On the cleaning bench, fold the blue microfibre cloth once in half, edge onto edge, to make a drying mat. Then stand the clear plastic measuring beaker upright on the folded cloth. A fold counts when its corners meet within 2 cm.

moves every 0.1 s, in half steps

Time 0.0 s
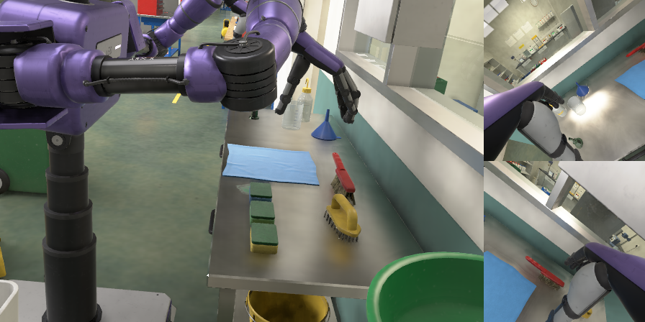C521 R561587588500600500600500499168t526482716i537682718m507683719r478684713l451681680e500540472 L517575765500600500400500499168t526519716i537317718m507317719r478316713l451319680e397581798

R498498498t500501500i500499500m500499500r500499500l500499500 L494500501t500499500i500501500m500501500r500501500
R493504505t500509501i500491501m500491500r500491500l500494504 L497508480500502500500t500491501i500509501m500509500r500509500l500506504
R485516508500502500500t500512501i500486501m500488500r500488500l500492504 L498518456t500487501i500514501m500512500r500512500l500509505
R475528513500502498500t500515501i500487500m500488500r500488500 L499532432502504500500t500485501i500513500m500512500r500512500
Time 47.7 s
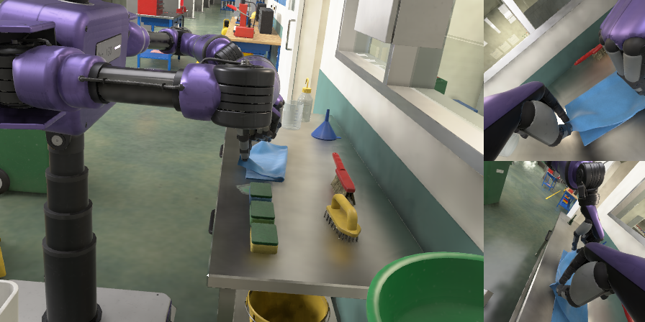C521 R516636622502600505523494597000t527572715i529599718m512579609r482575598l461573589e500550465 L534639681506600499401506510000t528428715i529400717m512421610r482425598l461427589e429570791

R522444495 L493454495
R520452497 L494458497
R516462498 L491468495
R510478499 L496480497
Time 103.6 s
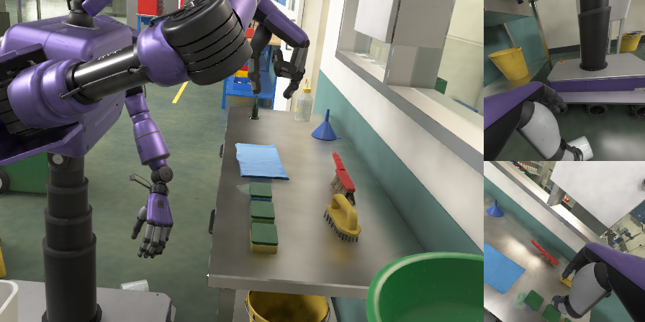C521 R527568564493600500599507507036t526538718i526626719m511576630r482571616l463568604e483524445 L406792709463591483456499590128t527495717i537341719m507340719r478340713l452339689e372626790

R498540500e528576511 L498540498500500500500e495554495
R498544500e530578510 L498542498e497556494
R498542500e528578511 L498544500e497556492
R496542502e528576511 L500542500e495556493
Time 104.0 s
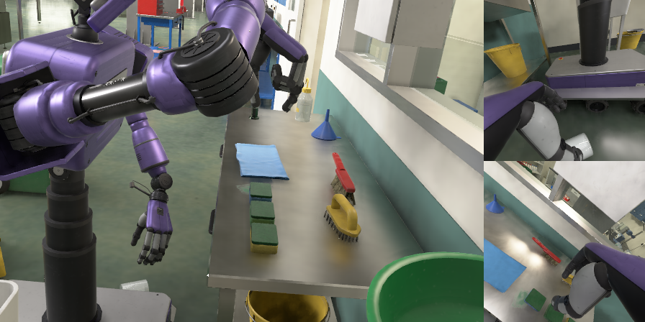C521 R527578564493600500600507507036t526538718i526626719m511576630r482571616l463568604e487538446 L406801708462591482456499590128t527495717i537341719m507340719r478340713l452339689e370636789

R496542502e528574511 L498542500e495554493
R496542501e528572511 L498540500e495552493
R496538501e525570509 L500540500e495552493
R496538501e526572511 L498540500e495554493
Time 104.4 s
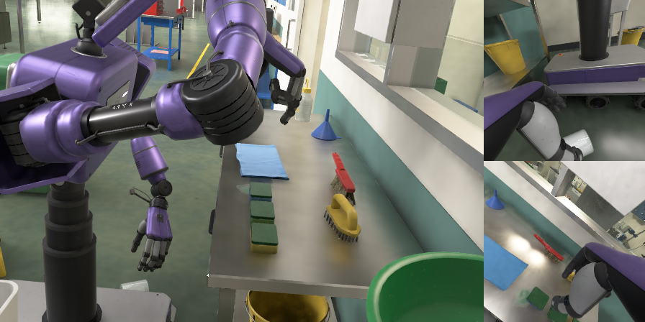C521 R527587564493600500599507507036t526538718i526626719m511576630r482571616l463568604e491551448 L406810709462591482456499590128t527495717i537341719m507340719r478340713l452339689e368646788

R498538500e528574511 L498540500e493554493
R498540500e528576513 L502540500e491556491
R496538501e530578512 L502540498e491558489
R496534501e528576515 L500538498e489554489
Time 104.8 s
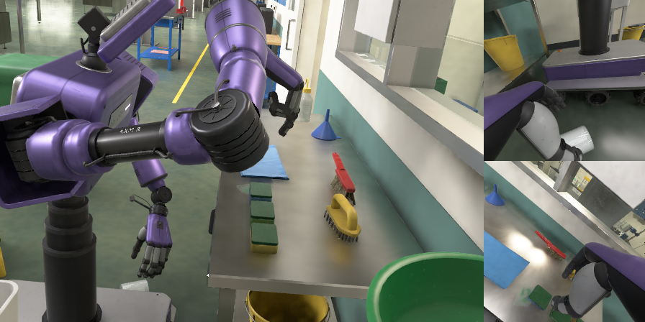C521 R527596564493600500599507507036t526538718i526626719m511576630r482571616l463568604e496565450 L406819708462591482456499590128t527495717i537341719m507340719r478340713l452339689e365656787

R496524502e526568517 L502528502e489544493
R494512501e522554517 L502516502e487534492
R494500501e516536512 L502506500e487524490
hold
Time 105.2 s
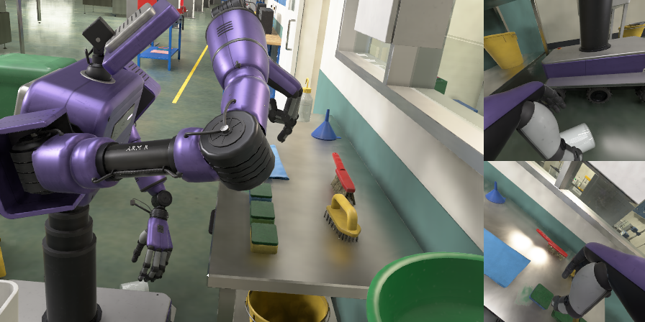C521 R526599564493600500599507507036t526538718i526626719m511576630r482571616l463568604e500573452 L407823709463591482456499590128t527495717i537341719m507340719r478340713l452339689e361663785

hold
hold
hold
L496520499
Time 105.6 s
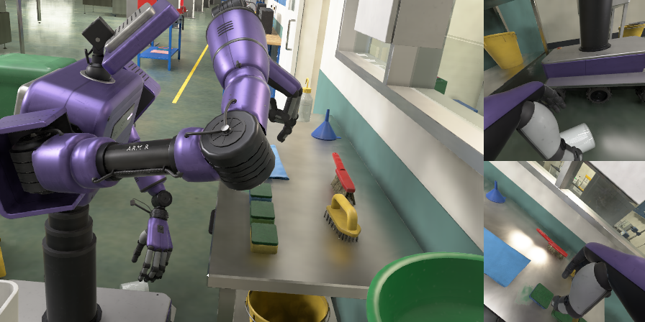C521 R526599564492600500599508507036t526538718i526626719m511576630r482571616l463568604e500573453 L407823708463591483456499590128t527495717i537341719m507340719r478340713l452339689e361663785

L492546497
L487568496498500500500
L489576495
L489576495
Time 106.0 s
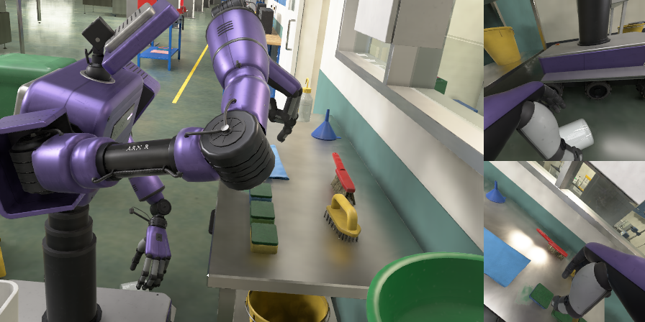C521 R526599564492600500599508507036t526538718i526626719m511576630r482571616l463568604e500573453 L405836708462590481456501590128t527495717i537341719m507340719r478340713l452339689e358676777

R498498500 L489574495
L492566499504502498500e513552464
L496554501e516542470
L498540500e513530476
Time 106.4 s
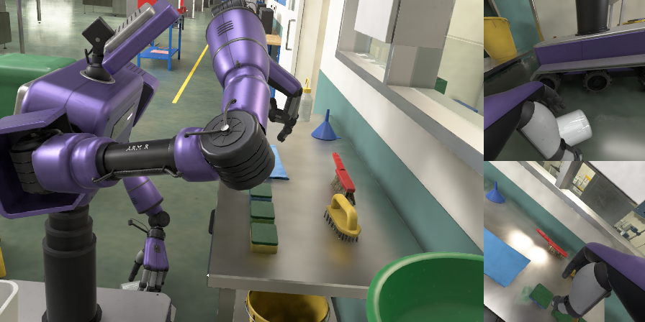C521 R526599564492600500599508507036t526538718i526626719m511576630r482571616l463568604e500573453 L404851707462590480457501590128t527495717i537341719m507340719r478340713l452339689e360688768

L496530499e510522483
L498516500
hold
hold
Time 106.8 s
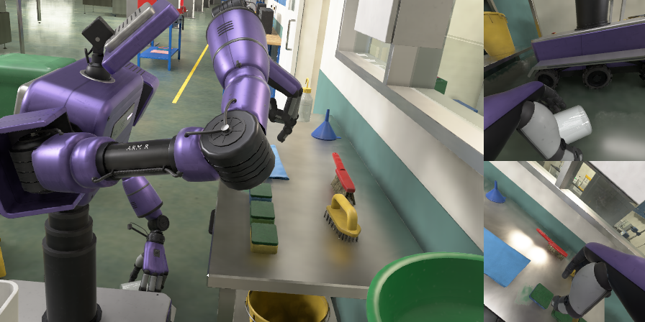C521 R526599564492600500599508507036t526538718i526626719m511576630r482571616l463568604e500573453 L403855707462591482457500590128t527495717i537341719m507340719r478340713l452339689e360691766

hold
Lt500494500i500505500m500504500r500504500l500505502
L500500500t500493500i500506500m500505500
Lt500493500i500506500m500505500r500504500l500505501
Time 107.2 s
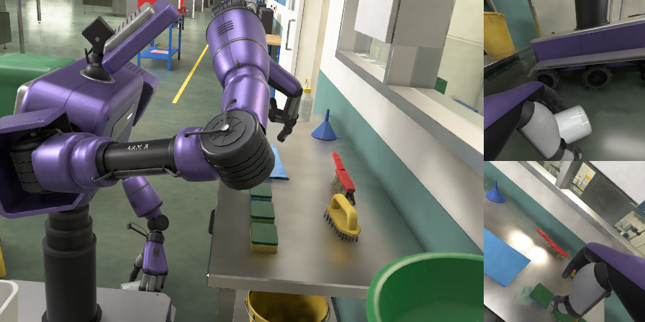C521 R526599564492600500599508507036t526538718i526626719m511576630r482571616l463568604e500573453 L403855707462591482457500590120t527490717i537345719m507344719r478344713l452343691e360690766

Lt500494500i500506500m500505500r500505500l500505500
Lt500494500i500506500m500505500l500504500
Lt499495500i500506500m500505500r500505500l500505500
Lt499495500i500506500m500505500r500505500l500505500
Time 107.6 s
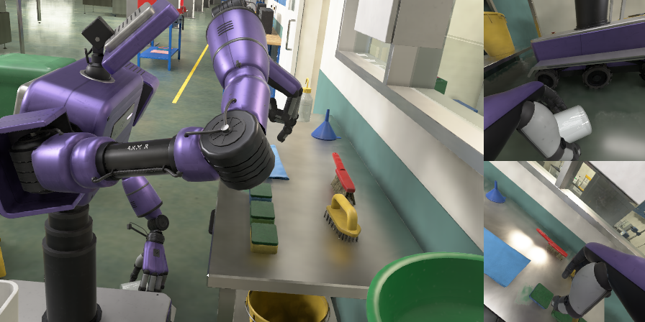C521 R526599564492600500599508507036t526538718i526626719m511576630r482571616l463568604e500573453 L403855707462591482457500590106t527483717i537353719m507350719r478349713l452349691e360691766

Lt500495500i500506500m500505500r500505500l500504500
Lt500496500i500505500m500505500r500505500l500504500
Lt500496500i500505500m500505500r500505500l500505500
Lt500496500i500505500m500505500r500505500
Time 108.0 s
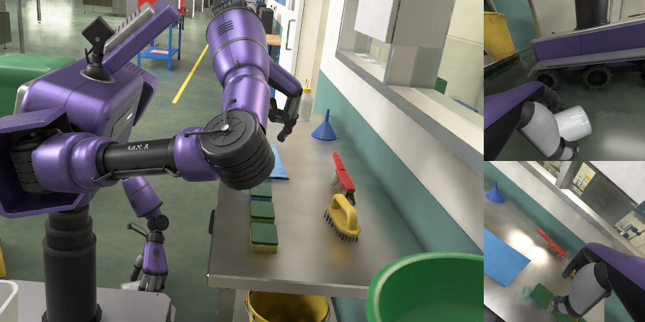C521 R526599564492600500599508507036t526538718i526626719m511576630r482571616l463568604e500573453 L403855707462591482457500590094t526478717i537359719m507356719r478355713l452356691e360691766

Lt500496500i500505500m500505500r500505500l500504500
Lt500496500i500505500m500505500r500505500l500504500
Lt500501500i500499500m500505500r500505500l500505500
Li500499500m500505500r500505500l500505500
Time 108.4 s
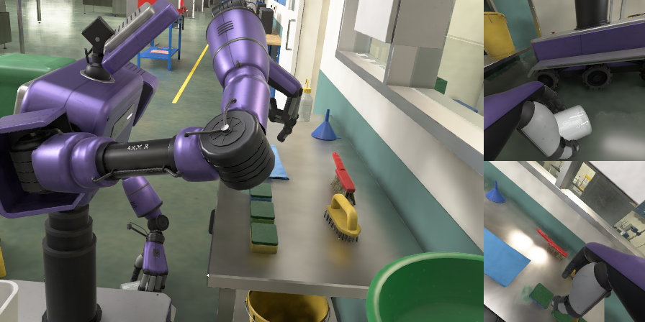C521 R526599564492600500599508507036t526538718i526626719m511576630r482571616l463568604e500573453 L403855707462591482457500590087t526476717i537363719m507363719r478362713l452362691e360691766

Lm500505500r500505500l500505500
Lm500505500r500506500l500505500
Lm500500501r500506500l500505500
Lt501490500i500504500m500501500r500502500l500499500
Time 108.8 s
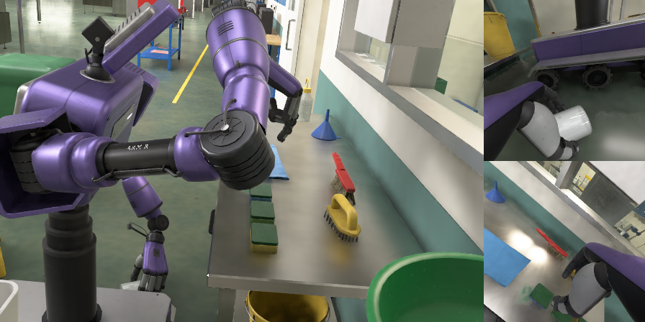C521 R526599564492600500599508507036t526538718i526626719m511576630r482571616l463568604e500573453 L403855707462591482457500590087t526477717i537362719m507367719r478369713l452368691e360691766

Lt501480499i500509500m500503499
Lt501474497i500513499m500506498
Lt501477497m500507498r500503499
Lt501476497i499516498m500510498r501506499l500502500
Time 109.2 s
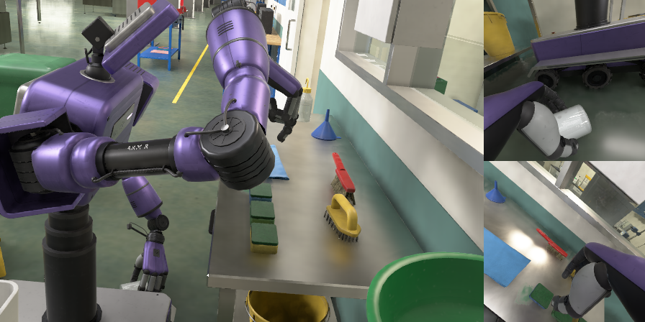C521 R526599564492600500599508507036t526538718i526626719m511576630r482571616l463568604e500573453 L403855707462591482457500590081t527472717i537363720m507366719r478369713l452366691e360691766

hold
hold
Lt500475496r500504499
hold
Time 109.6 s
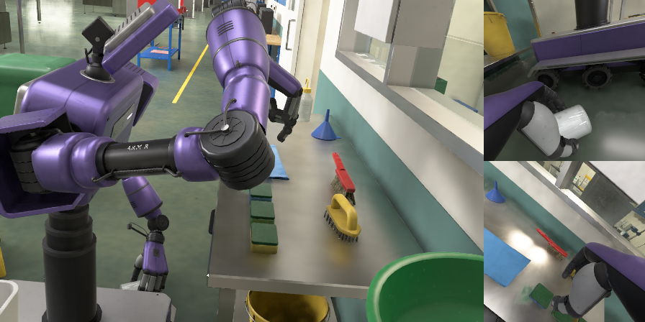C521 R526599564492600500599508507036t526538718i526626719m511576630r482571616l463568604e500573453 L403855707462591482457500590081t528472718i536363720m507367719r478370713l452368691e360691766

hold
hold
L500500502
L502500502
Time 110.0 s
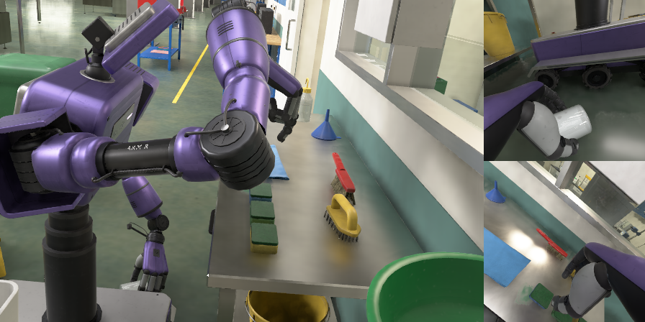C521 R526599564492600500599508507036t526538718i526626719m511576630r482571616l463568604e500573453 L403855707462591482457500590081t528472718i536363720m507367719r478370713l452368691e360691766

hold
hold
Lt499475496
hold
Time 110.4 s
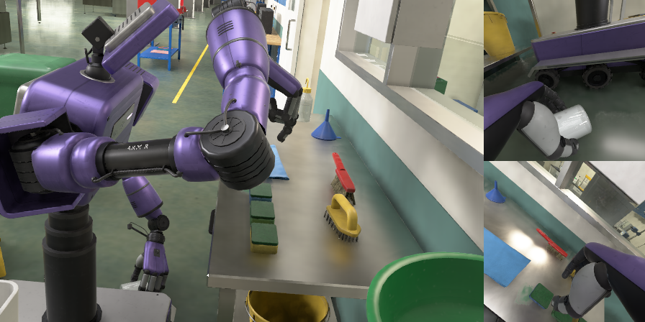C521 R526599564492600500599508507036t526538718i526626719m511576630r482571616l463568604e500573453 L404855707462591482457500590081t527472718i536363720m507367719r478370713l452368691e360691766

L500490500
L500474502
L503452506
L505434509
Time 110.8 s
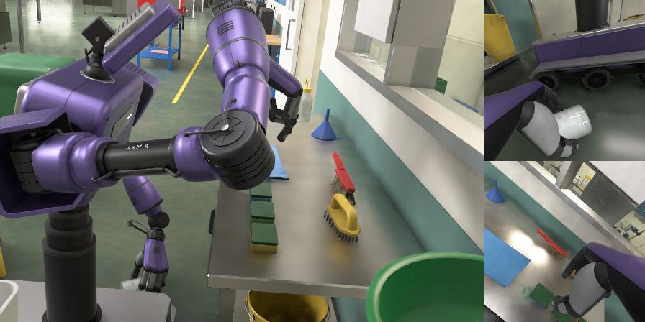C521 R526599564492600500599508507036t526538718i526626719m511576630r482571616l463568604e500573453 L404851707462591482457500590081t527473718i536364720m507367719r478370713l452368691e359686769

L505426509
L503428510t498475496i500515498
L501438508e512456533
L501448506
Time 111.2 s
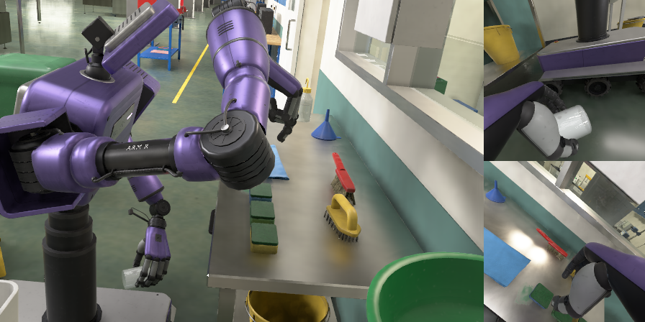C521 R526599564492600500599508507036t526538718i526626719m511576630r482571616l463568604e500573453 L405835710464592483457499590081t526473717i537364719m507367719r478370713l452368691e358672779

L501466504
L498484502
hold
hold
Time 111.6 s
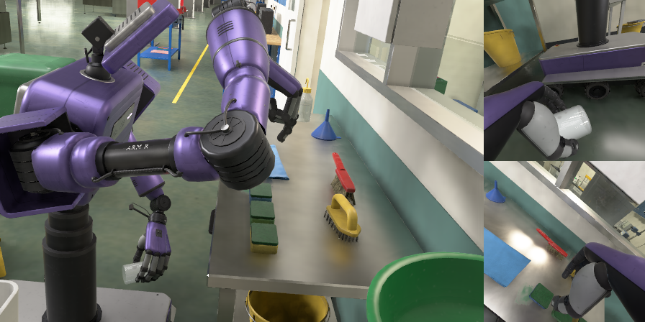C521 R526599564492600500599508507036t526538718i526626719m511576630r482571616l463568604e500573453 L405830710463591482457500590081t526473717i537364719m507367719r478370713l452368691e359669781

hold
L503474508
L508446515499502496500
L513422525499502494500
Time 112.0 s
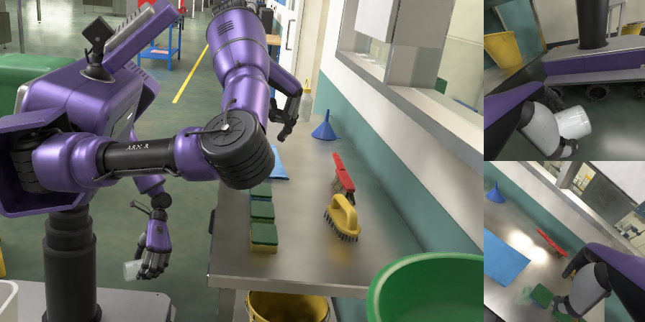C521 R526599564492600500599508507036t526538718i526626719m511576630r482571616l463568604e500573453 L407825712464592482457501590081t526473717i537364719m507367719r478370713l452368691e359664784

L510410527497504494500e522418544
L510412529497504494500
L507420523498504498500
L503432520498504500500e548432530
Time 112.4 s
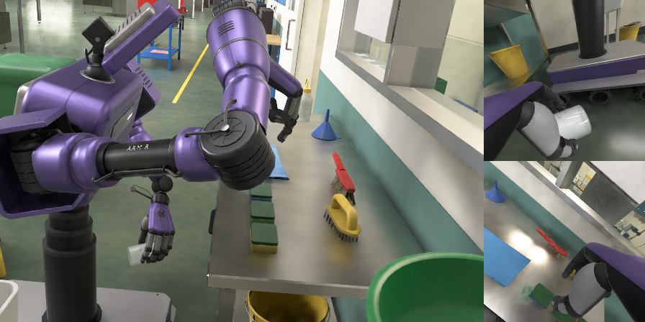C521 R526599564492600500599508507036t526538718i526626719m511576630r482571616l463568604e500573453 L410806717470594483459503591081t526473717i537364719m507367719r478370713l452368691e362643793

L504448516498504502500e549448524
L502460512498504502500e538464515
L499464510496504502500e530474510
L502462512498504500500e528468511
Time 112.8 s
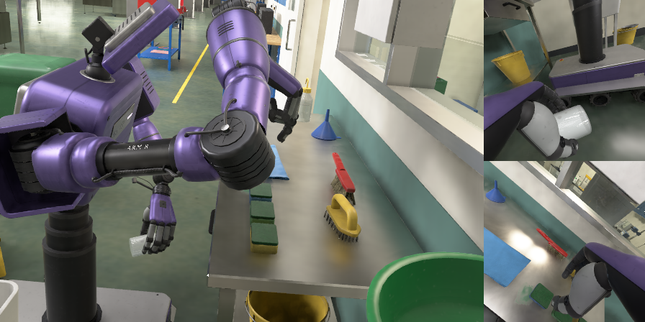C521 R526599564492600500599508507036t526538718i526626719m511576630r482571616l463568604e500573453 L412796720471594483460505592081t526473717i537364719m507367719r478370713l452368691e368631797

L501462510e513476506
L501460508500504502500e496482502
L503456508500504500500e488486500
L505454507e477490497
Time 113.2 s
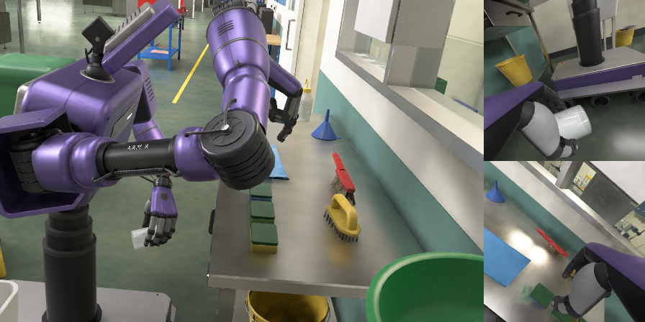C521 R526599564492600500599508507036t526538718i526626719m511576630r482571616l463568604e500573453 L413788723473595483462506592081t526473717i537364719m507367719r478370713l452368691e362625797

L505456507498502500500e473498493
L507454511498504500500e469500492
L510436515500504498500e452502484
L511420521500504498500e432508474
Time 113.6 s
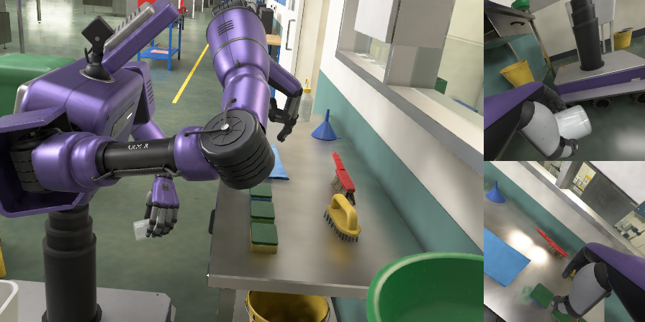C521 R526599564492600500599508507036t526538718i526626719m511576630r482571616l463568604e500573453 L415776726476595483464508593081t526473717i537364719m507367719r478370713l452368691e346625792

L511408525500504498500e425514467
L514404526500504498500e428530461
L516402528500504498500e440550457
L515400526498506498500e454566458
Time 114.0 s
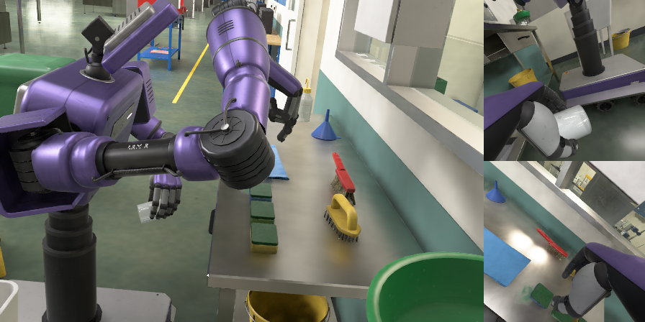C521 R526599564492600500599508507036t526538718i526626719m511576630r482571616l463568604e500573453 L418755732482597483466510594081t526473717i537364719m507367719r478370713l452368691e322631779

L515400524498506498500e471578459
L515400524500506498500e489584465
L515398522499506496500e504592467
L515398520499508492500e517582478
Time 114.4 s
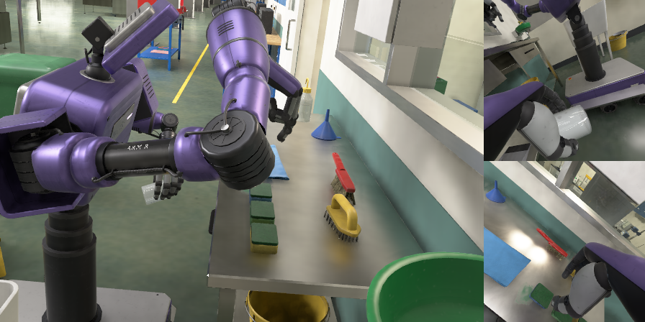C521 R526599564492600500599508507036t526538718i526626719m511576630r482571616l463568604e500573453 L422733738488598483470513595081t526473717i537364719m507367719r478370713l452368691e311649764

L513398521499510490500e529546502
L512398519497512490500e534510526
L514396516497512490500e537490540
L514396516498510488500e537486540
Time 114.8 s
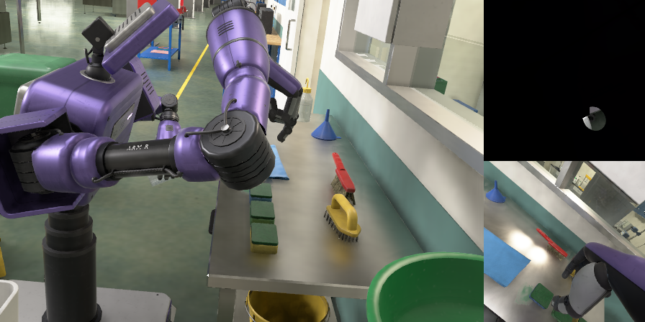C521 R526599564492600500599508507036t526538718i526626719m511576630r482571616l463568604e500573453 L426710742499599483479517596081t526473717i537364719m507367719r478370713l452368691e311656761

L514396516498510488500e540486541
L514396516496510488500e542488543
L514398516496510488500e546486546
L514398516498510486500e548484546
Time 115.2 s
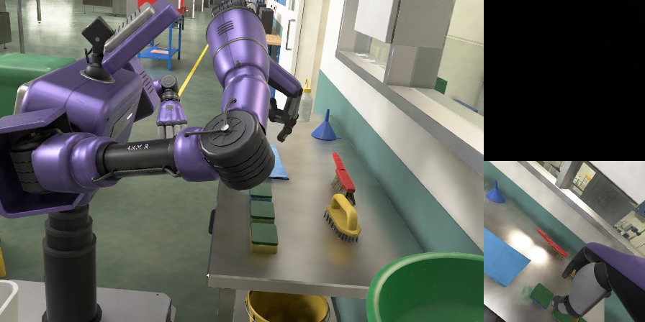C521 R526599564492600500599508507036t526538718i526626719m511576630r482571616l463568604e500573453 L429687745510598482488520597081t526473717i537364719m507367719r478370713l452368691e315655764

L514396516498510486500e551484548
L514396516498510486500e553476552
L516398514498510486500t500475496r500503500e557476553
L520396512498510486500e562474555
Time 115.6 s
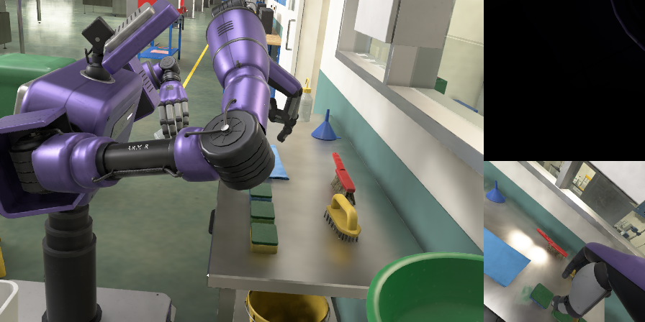C521 R526599564492600500599508507036t526538718i526626719m511576630r482571616l463568604e500573453 L433665749522596480497521598081t526473717i537364719m507367719r478370713l452368691e322654771

L523398509498510484500e565472554
L531400504498510482500e567468554
L538404497497512480500e571470553
L545408490497514474500e573476549
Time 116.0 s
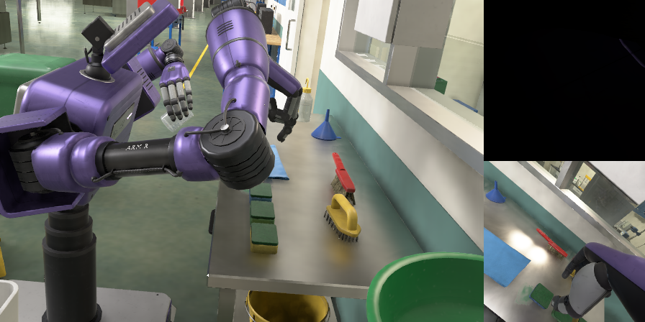C521 R526599564492600500599508507036t526538718i526626719m511576630r482571616l463568604e500573453 L441643750533591477508522597081t526473717i537364719m507367719r478370713l452368691e333650779

L550414481496516470500e572476545
L557422476496516468500e572476541
L565428469496516468500e574476539
L568436461496516468500e571476535
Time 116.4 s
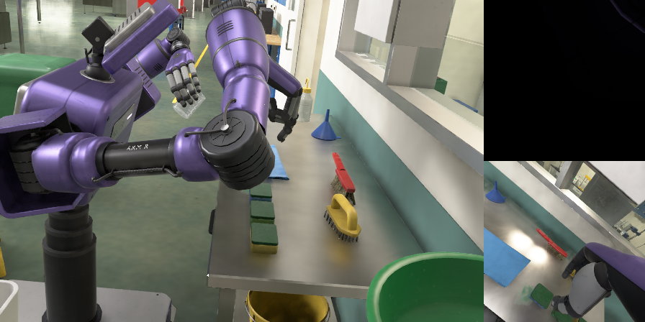C521 R526599564493600500599507507036t526538718i526626719m511576630r482571616l463568604e500573453 L454625745549582470525520595081t526473717i537364719m507367719r478370713l452368691e346647787

L569446453496516466500e560478529
L569452445495514464500e553480523
L568462437496512468500e551478522
L567470429497510474500e549474522
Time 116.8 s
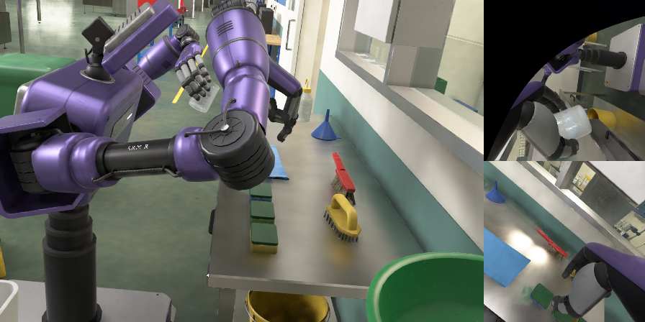C521 R526599564492600500599508507036t526538718i526626719m511576630r482571616l463568604e500573453 L468615735560571463538515591081t526473717i537364719m507367719r478370713l452368691e357643792

L567478423495508478500e545470520
L562486417495506480500e545466518
L559496414496506482500e542468517
L555502410496506482500e538468515
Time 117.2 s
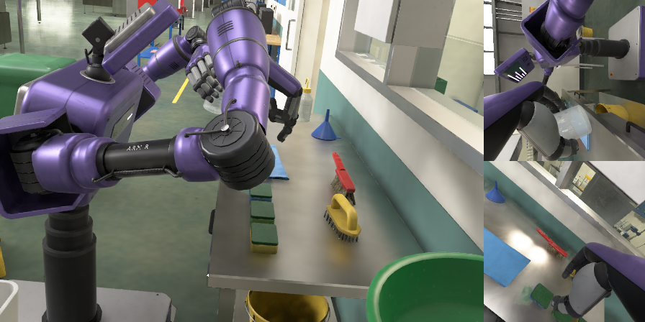C521 R526599564492600500599508507036t526538718i526626719m511576630r482571616l463568604e500573453 L485612715566563459546510588081t526473717i537364719m507367719r478370713l452368691e366637796

L553504410494506483500e538466513
L551506411494506483500e542462513
L553506410494506483500e548456514
L551508411494506483500e552450513
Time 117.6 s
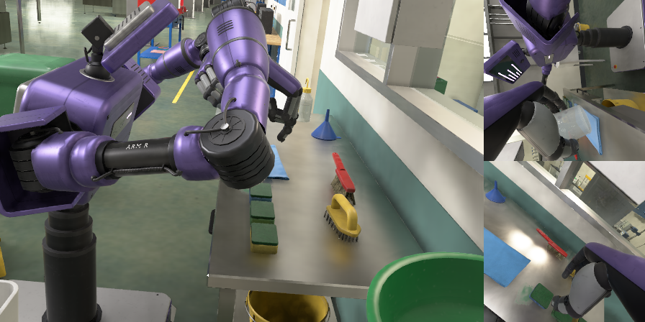C521 R526599564492600500599508507036t526538718i526626719m511576630r482571616l463568604e500573453 L498613695569556455550507586081t526473717i537364719m507367719r478370713l452368691e375628799

L553508412494506483500
L551506411494508483500
L549506411496508482500
L549508411496508482500
